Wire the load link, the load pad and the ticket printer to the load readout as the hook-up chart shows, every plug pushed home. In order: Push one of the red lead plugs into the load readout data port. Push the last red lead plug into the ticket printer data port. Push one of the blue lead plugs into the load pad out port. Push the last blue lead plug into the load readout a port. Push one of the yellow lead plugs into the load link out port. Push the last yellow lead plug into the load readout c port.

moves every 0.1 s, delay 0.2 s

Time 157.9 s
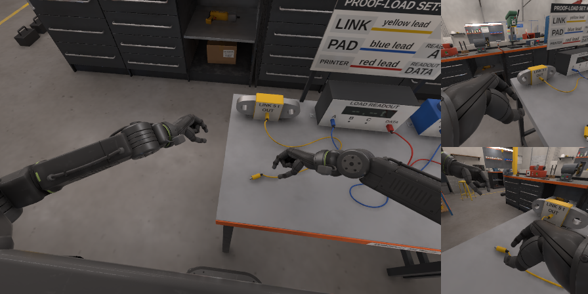C556 R542641323442579477463500593011t513523604i513556605m505537562r491534555l482533550e617583254 L487626344563578507489518402011t512477604i512444605m506464562r492466556l482467550e394591277 E507556

hold
hold
hold
R491502502
R482505506
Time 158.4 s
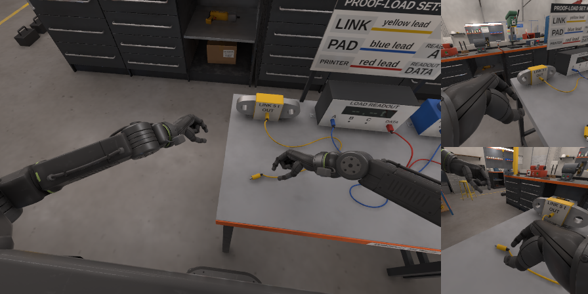C556 R542642323442579477463500593011t513523604i513556605m505537562r491534555l482533550e617584254 L487626344563578507489518402011t512477604i512444605m506464562r492466556l482467550e394592277 E507556

R474511509
R471516511
R474521510
R479524507
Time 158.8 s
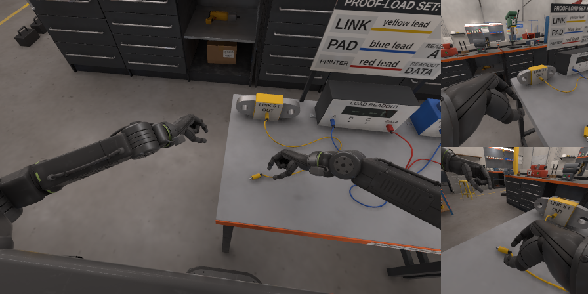C556 R538644324442578477463500593011t513523604i513556605m505537562r491534555l482533550e615586257 L487626344563578507489518402011t512477604i512444605m506464562r492466556l482467550e394592277 E507556

R487524503501500499500
R493522501e489510507
R497517500
R500512500
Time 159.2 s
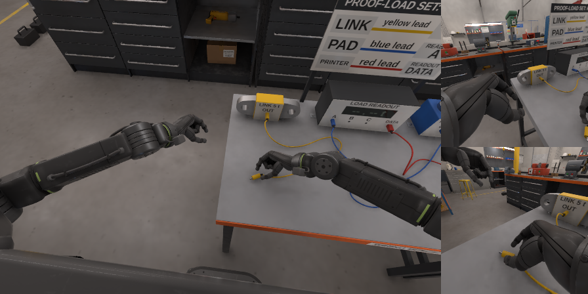C556 R531650327442578477463500593011t513523604i513556605m505537562r491534555l482533550e609592261 L487626344563578507489518402011t512477604i512444605m506464562r492466556l482467550e394591277 E507556

R500507499
R500503499500500500500
hold
hold
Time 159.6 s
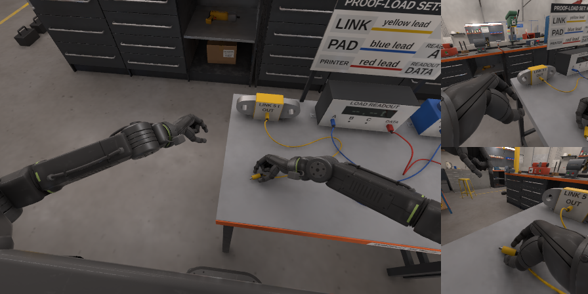C556 R530656327443579477463500593011t513523604i513556605m505537562r491534555l482533550e607593262 L487625344563578507489518402011t512477604i512444605m506464562r492466556l482467550e394591277 E507556

hold
Rt500502500i500498500
Rt500504500i500495500
hold
R500499498t499504500i500495500
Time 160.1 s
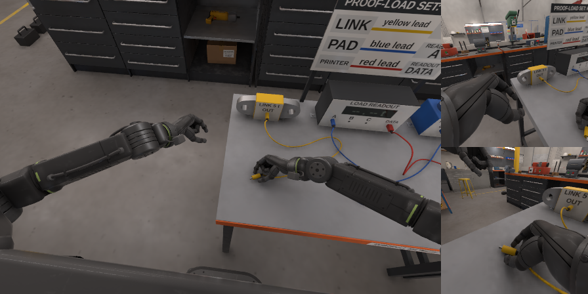C556 R530657327443579477463500593010t513524604i513555605m505537562r491534555l482533550e607594262 L487625344563578507489518402011t512477604i512444605m506464562r492466556l482467550e394591277 E507556

Rt499503500i500495500
Rt499504500
Rt501503499i501496498
Rt501507498i501492497m500500498r500500498l500500498
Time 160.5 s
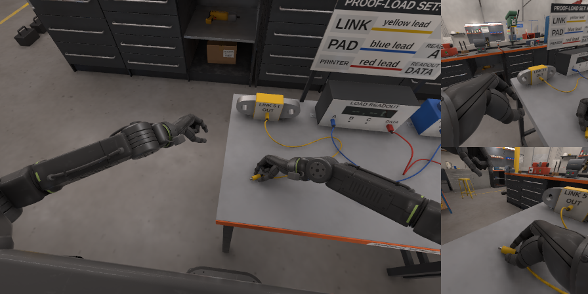C556 R530656327443579477463500593004t512527605i513551606m505537562r491534555l482533550e607593262 L487625344563578507489518402011t512477604i512444605m506464562r492466556l482467550e394591277 E507556

Rt502510496i502489496m500500497
Ri501491497r500500498l501500498
Rt501511497i502490497m500500497r500500498l501501498
Rr500500498
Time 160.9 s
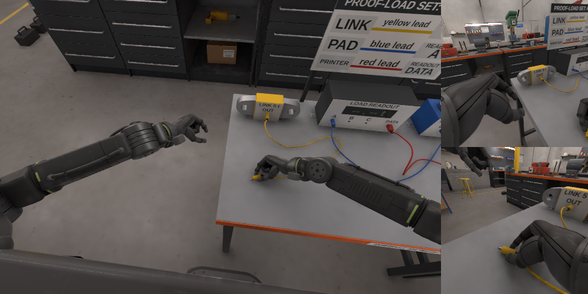C556 R530657327443579477463500593003t513527604i513549605m505537560r491534554l482533548e607593262 L487626344563578507489518402011t512477604i512444605m506464562r492466556l482467550e394591277 E507556

Rm500500497r500500498l500500498
R500500500r500500498l500500498
R500499500
R501494500500501500500m500500498r500500498l500500498
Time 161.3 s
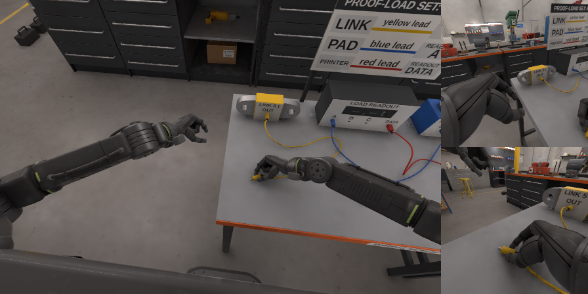C556 R530656327443579477463500593002t513528604i514549605m505537557r492534551l482534546e607593262 L487625344563578507489518402011t512477604i512444605m506464562r492466556l482467550e394591277 E507556

R502489499499502500500
R504485499497506500500t501509497i501491497m500500498r500501498l500501498
R505483500495510501500t501505498i500495498m500501498l500501499
R508482500493516502500t501504499i500496499m500501500l500501500
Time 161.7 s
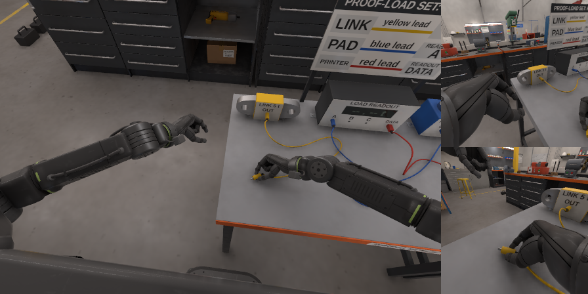C556 R531655327443579478464501593002t513528604i514549606m506537555r492534549l482534544e608593262 L487626344563577507489518402011t512477604i512444605m506464562r492466556l482467550e394591277 E507556

R510482501491519503500m500500501r500500501l500500501
R512482501490521503500t501506498i501495498m500499502
R514483501489522503500t501507498i501493498
R516484501489523503500t501508498i501492497m500500499r500501500
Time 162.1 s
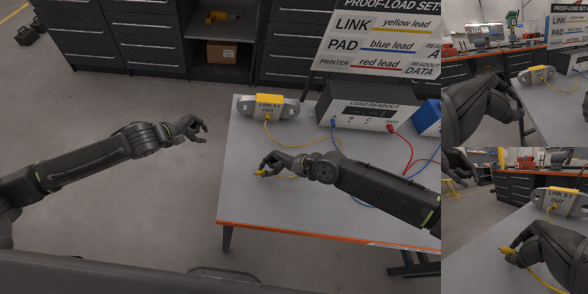C556 R533649328438576481480508598004t513527604i513550606m506537555r492535549l482535544e611590260 L487625344563577507489518402011t512477604i512444605m506464562r492466556l482467550e394591277 E507556

R517485502489523504500t501509498i501491497r500501499
R519487503490523504500t501510497i501490496r500501498l500500499
R520489503490522505500m500501499l500501499
R521489503490522505500
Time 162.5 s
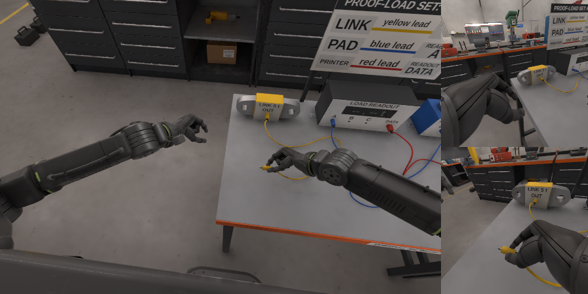C556 R538644329431572489505520598003t513528604i513549605m506537554r492536549l482534544e614589255 L487625344563577507489518402011t512477604i512444605m506464562r492466556l482467550e394591277 E507556

R521490503490522505500t501509497i501491497m500500499
R521491504490523505500t501506498i501495498
R521492505490523506500t501505499i501496499m500499501r500500501l501499501
R521492505490523506500t501504499m500499502r500499502e504496494
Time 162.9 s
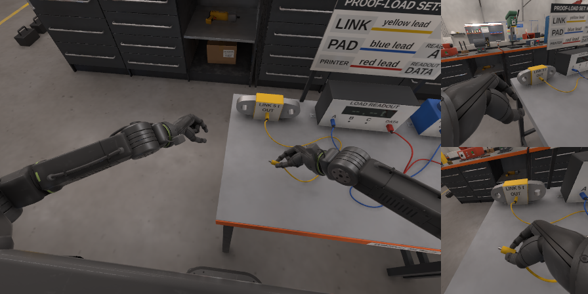C556 R545641330426567498527532591003t513528604i513549605m506538553r492536547l481535543e616588251 L487625344563577507489518402011t512477604i512444605m506464562r492466556l482467550e394591277 E507556

R522493505491522506500l501499502e504495495
R521493505491522507500m500500502e504495496
R521494504491522507500
R521495504491523507500
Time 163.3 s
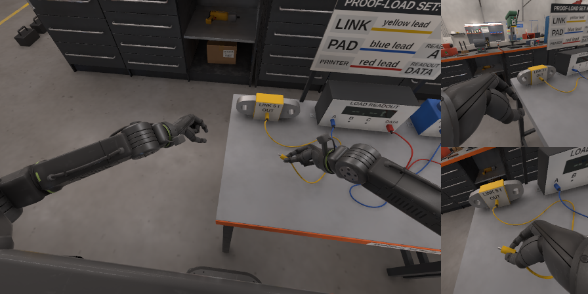C556 R551639332423563509544542579003t513528604i514550605m506537555r492535549l482534544e617588249 L487626344563578507489518402011t512477604i512444605m506464562r492466556l482467550e394592277 E507556

R521495504492523507500
R521495504492523508500
R521496505493522508500
R521496505493522508500
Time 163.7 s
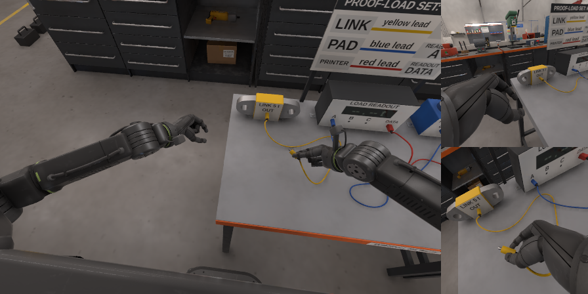C556 R558637335422558524559555559003t514528604i514550605m506537556r492535550l482534545e618587247 L487626344563578507489518402011t512477604i512444605m506464562r492466556l482467550e394591277 E507556

R520497506493522508500
R519497506493523509500
R518497506493523509500
R517497505493523509500
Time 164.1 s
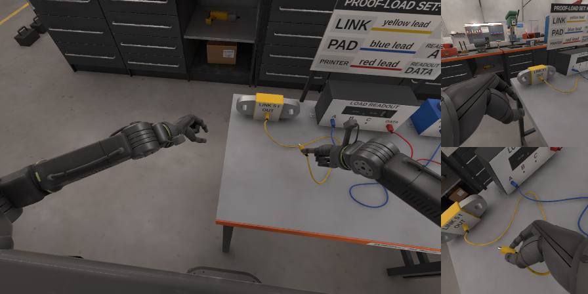C556 R565635337425553539566565539003t514528604i514550605m506537556r492535550l482534545e618586246 L487626344563578507489518402011t512477604i512444605m506464562r492466556l482467550e394591277 E507556

R516497506494522509500
R515498506495522510500
R514498507495522510500
R512499507495521509500t500505498i500494498r500500501
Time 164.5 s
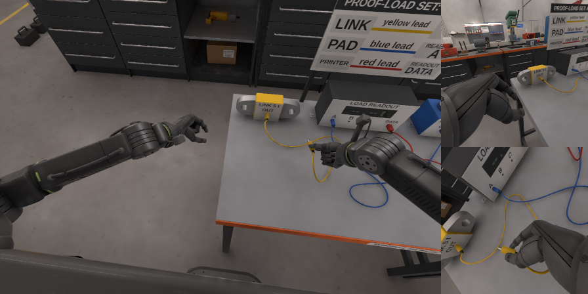C556 R571634340431549553566574517003t514528604i514550605m506537556r492535550l482534545e618587245 L487626344563578507489518402011t512477604i512444605m506464562r492466556l482467550e394591277 E507556

R509499506496518507500t501507498i501493498r499500500e496504506
R506499507497514505500t501505499i501494499m500500499r500500499
R504499507498509504500t501504499i501495499
R503499505499505502500t500504499m499500500r500500501
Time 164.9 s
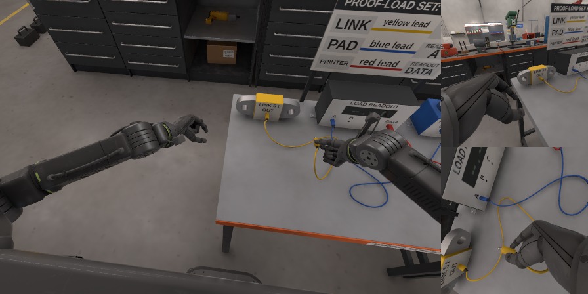C556 R575634343440546565560580499003t513528604i513550605m506537556r491535550l482534545e617589246 L487626344563578507489518402011t512477604i512444605m506464562r492466556l482467550e394591277 E507556

Rm500500501r500500501
hold
hold
hold
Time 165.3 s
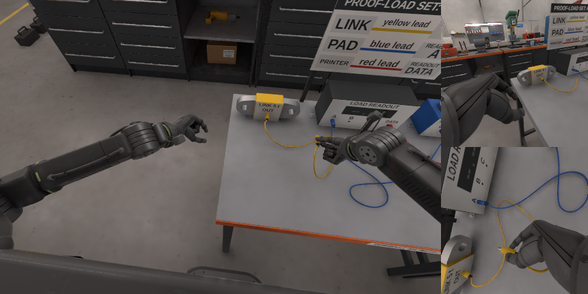C556 R576634344443545568557582494003t513528604i514549606m505537556r492535550l482534545e616589247 L487626344563578507489518402011t512477604i512444605m506464562r492466556l482467550e394591277 E507556

B501497500
B503488499
B505474498
B508461498
B510451497
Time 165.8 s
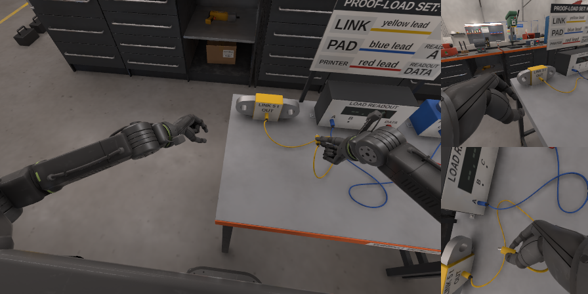C556 R577634345443546568558581494003t513528604i514549606m506537556r492535550l482534545e618590248 L487626344563577507489518402011t512477604i512444605m506464562r492466556l482467550e396591277 E507556

B511444496
B512440496
B512441497
R498498499 B512445497
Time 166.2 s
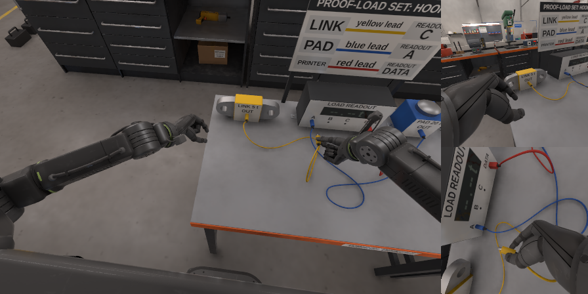C556 R576634345443546568557582494003t513528604i514549606m506537556r492535550l482534545e616589247 L487626344563578507489518402011t512477604i512444605m506464562r492466556l482467550e394592277 E507556

B510453497
B508463497
B505476498
hold
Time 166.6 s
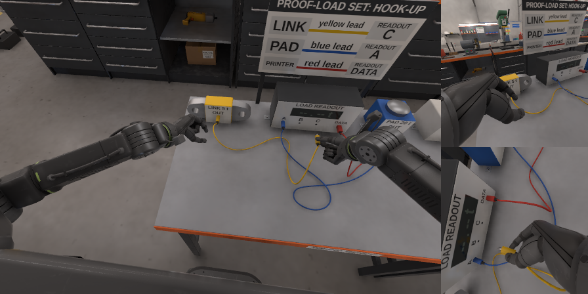C556 R575634345443545568557582494003t513528604i514549606m506537556r492535550l482534545e615589248 L486626344563578507489518402011t512477604i512444605m506464562r492466556l482467550e393591277 E507556

hold
hold
hold
hold
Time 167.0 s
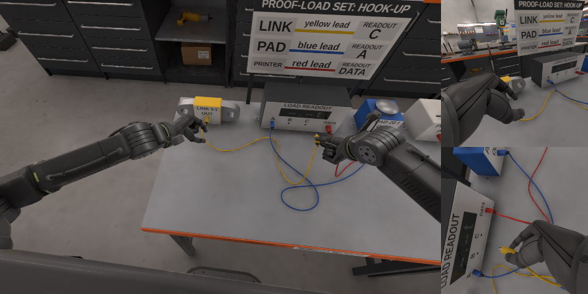C556 R575634344443545568557582494003t513528604i514549606m506537556r492535550l482534545e615590248 L486625344563578507489518402011t512477604i512444605m506464562r492466556l482467550e392591276 E507556

hold
hold
hold
hold
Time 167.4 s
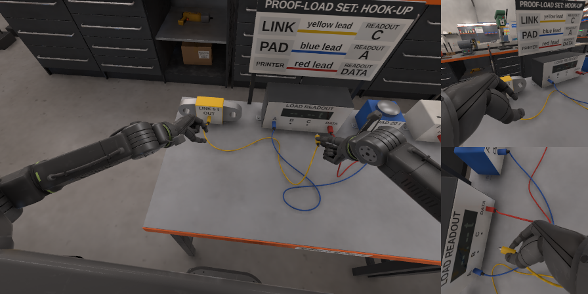C556 R576634345443546568557582494003t513528604i514549606m506537556r492535550l482534545e616589248 L487626344563578507489518402011t512477604i512444605m506464562r492466556l482467550e394591277 E507556

hold
hold
hold
R500506504
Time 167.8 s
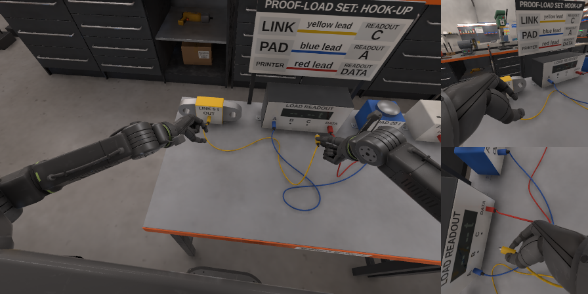C556 R576634345443546568558582494003t513528604i514549606m506537556r492535550l482534545e616589248 L487626344563577507489518402011t512477604i512444605m506464562r492466556l482467550e394591277 E507556

R500514511
R501524522
R502530531t501505499
R503530536t500506498i501493497
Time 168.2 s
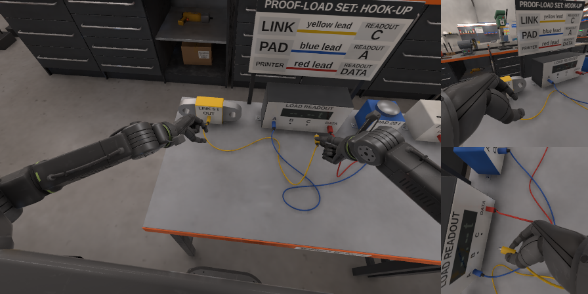C556 R576636346443546568557582494003t513528604i514549606m506537556r492535550l482534545e615591249 L487626344563578507489518402011t512477604i512444605m506464562r492466556l482467550e394591277 E507556

R504527537500500500500t500508498i501491497m500500499r500500499
R503520531t500509498i501491497m500500498r500501498l500500499
R502514522t500510497i501490497l500500498
R501507513t501511497i502489496m500500498r500501498
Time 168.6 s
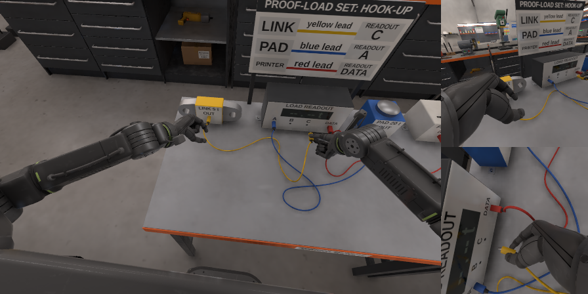C556 R577645357442545568557582494003t513528604i514549605m506537556r492535550l482534545e608596257 L487626344563578507489518402011t512477604i512444605m506464562r492466556l482467550e394591277 E507556

Rm500501498l500501499
R500500501t500508498i501492498
Rt500505499i500495499m500500501
Rr500499501l500499501
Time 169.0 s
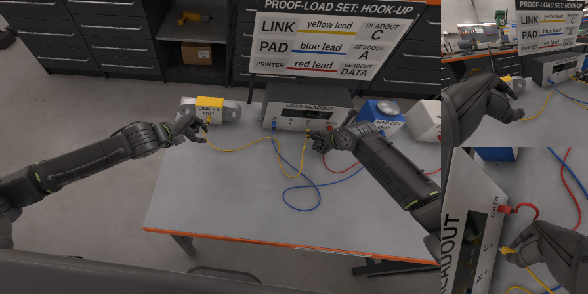C556 R577649363442545568557582494002t513528604i514548605m506537554r492536548l482534543e604598262 L487626344563578507489518402011t512477604i512444605m506464562r492466556l482467550e394591277 E507556

Ri501493498m500499503r500499502l500499502
Rt500506499
hold
hold
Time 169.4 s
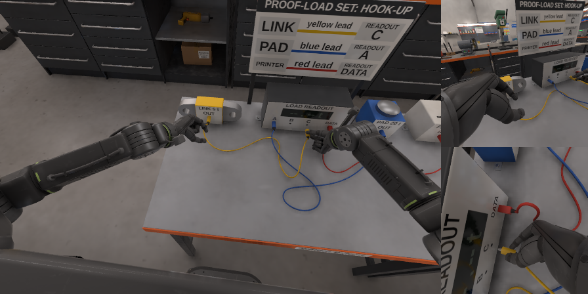C556 R577649363442545568557582494003t512528605i513549606m506537555r492535549l482534544e604598262 L487626344563578507489518402011t512477604i512444605m506464562r492466556l482467550e394591277 E507556

hold
hold
hold
R502499503499500500500t501508498i501491498l501500500
R503499506497500501500
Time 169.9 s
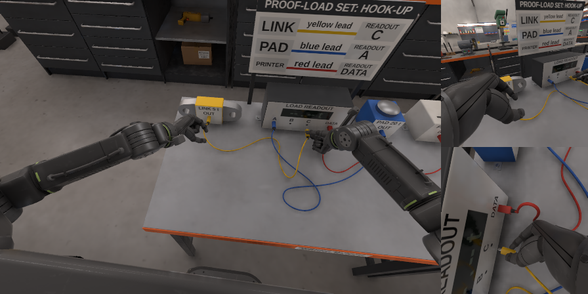C556 R577649363442545568557582494002t512528605i513549606m506537556r492535550l482534545e604598262 L487626344563578507489518402011t512477604i512444605m506464562r492466556l482467550e394591277 E507556

R503499509t501509497
R502499509i502490497m500500499
R502499508
R501499506
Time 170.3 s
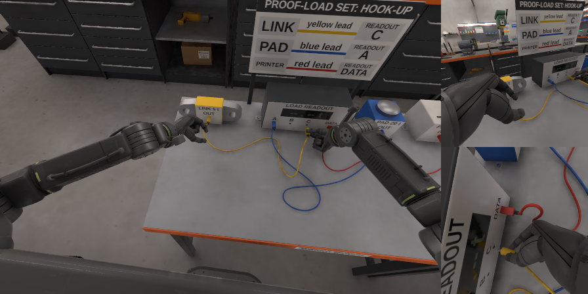C556 R578649365442547567556582492002t512528605i513548606m506537556r492535550l482534545e602597264 L487626344563578507489518402011t512477604i512444605m506464562r492466556l482467550e394591277 E507556

R501499504
R500498503
R500499502
Rt501510497l500500499
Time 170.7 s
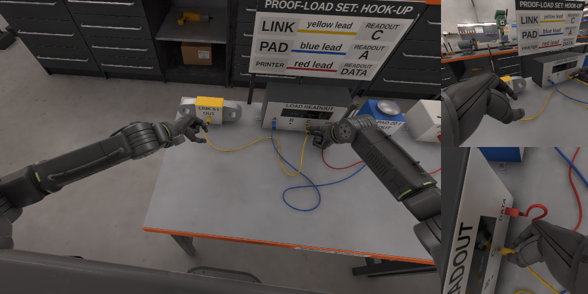C556 R579649367442547567556582492002t512528605i514548606m506537555r492535550l482534545e601597266 L487626344563578507489518402011t512477604i512444605m506464562r492466556l482467550e394591277 E507556

Rt501511497i501488496r500500499
Rt502513496i502487495m500501499r500501498l500501499
Rt502514496i502485495m500501498l500501499
Rt502515495i503484494l500501499
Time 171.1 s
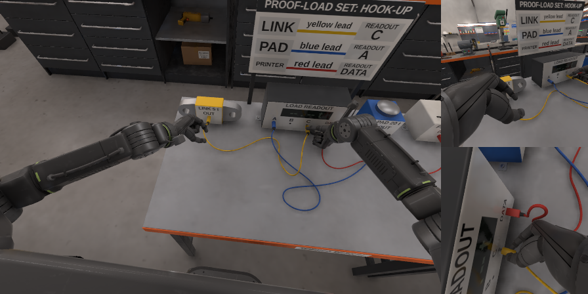C556 R579649368442547567557582492001t512528605i513548606m506537555r492535549l482534544e601597267 L487626344563578507489518402011t512477604i512444605m506464562r492466556l482467550e394591277 E507556

Rt502517495i503483493
R499499501r499500499l500500499
Rt502511497i502488496
R499499502t502505498i501495498m500500501r500500501l500499501
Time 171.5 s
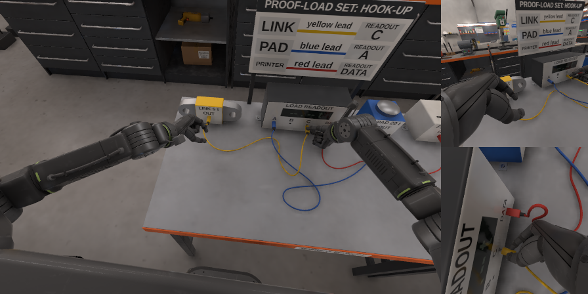C556 R579649368442547567557582492001t511529605i513547606m506538553r492536548l482535543e601597267 L487626344563578507489518402011t512477604i512444605m506464562r492466556l482467550e394591277 E507556

Rt502506498i501494498
R500499499t502508497i501492497
Rt502510496i502491496
Rt502511496i502490496
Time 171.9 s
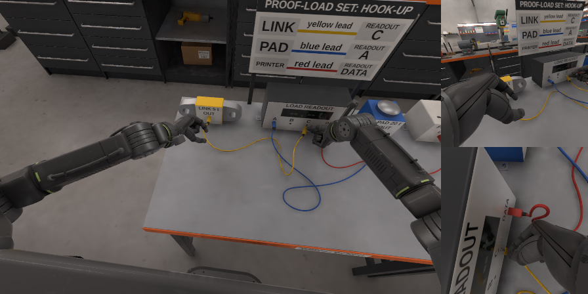C556 R578649368442547567557582492000t512534604i514542605m506538554r492536548l482534544e600597267 L487626344563577507489518402011t512477604i512444605m506464562r492466556l482467550e394591277 E507556

Rt502512496i502489495m500500499r500500499l500501499
hold
hold
Ri500489495r500500499
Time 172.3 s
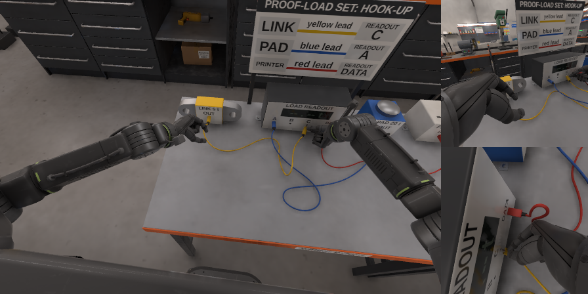C556 R579649368442547567557582492000t512535603i516541605m506538554r492536548l481534544e600597267 L487626344563578507489518402011t512477604i512444605m506464562r492466556l482467550e394591277 E507556

Rm500500499
hold
R499499498t503509496i501492496m500500501r500500501
R499499496t502498499i500502499m499499504r500499503l501499503
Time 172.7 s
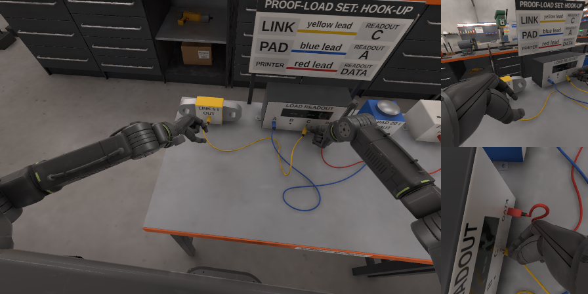C556 R579649368442547567557582492000t511535604i515542605m506538553r492536547l481535543e600597267 L487626344563578507489518402011t512477604i512444605m506464562r492466556l482467550e394591277 E507556

Rt502488501i499514501m499500505r500497505l501498505
Rt501486501i498516501m500499506r500499504l501498506
R503497494m500500503
R507494490m500500502r500500502
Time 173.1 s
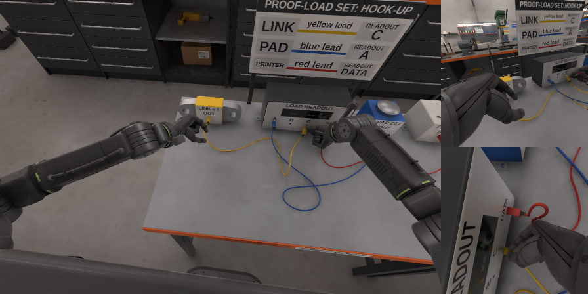C556 R578649367442547567557582492002t513529604i514549605m505537557r492534551l482533547e601597267 L487626344563578507489518402011t512477604i512444605m506464562r492466556l482467550e394591277 E507556

R511491485m500500502r500499502l500500501
R512489484i500501500m500500502r500500502
R511490486r500500502
Rm500500501
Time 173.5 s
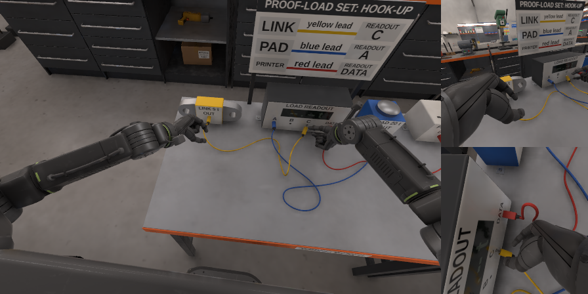C556 R581647365442547567557582492014t512520604i512558605m505537561r492533554l482533550e603597264 L487626344563577507489518402011t512477604i512444605m506464562r492466556l482467550e394591277 E507556

hold
hold
hold
hold
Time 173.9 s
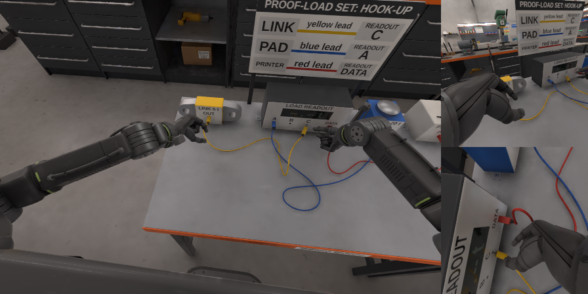C556 R583645362442547567557582492015t512520604i513559605m505537562r492534555l482533550e606595261 L487626344563578507489518402011t512477604i512444605m506464562r492466556l482467550e394591277 E507556

hold
R499500499502501499500
R497501499504502499500
R495504500508505498500
R494507500511507497500
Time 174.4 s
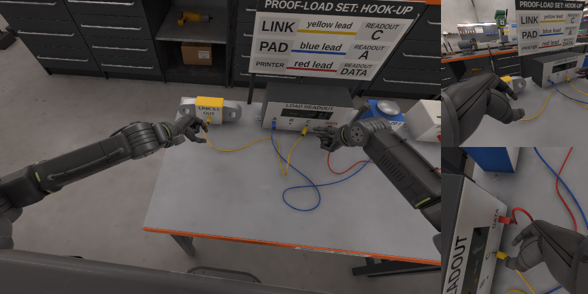C556 R583645362443546567557582492015t512520604i513559605m505537562r492534555l482533550e606595261 L487626344563578507489518402011t512477604i512444605m506464562r492466556l482467550e394591277 E507556

R492508500516509495500
R490509500519511495500e480530481
R489508500521512494500e468540477
R490508500522513494500e455547476
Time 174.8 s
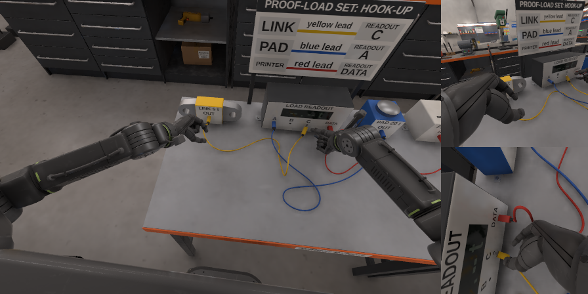C556 R581648363450539577560580498015t512520604i513559605m505537562r492534555l482533550e605599258 L487626344563578507489518402011t512477604i512444605m506464562r492466556l482467550e394591277 E507556

R492508501522514494500e443548477
R493509502522514494500e433545480
R494510503519513495500e431538486
R493510504516511495500e435528494
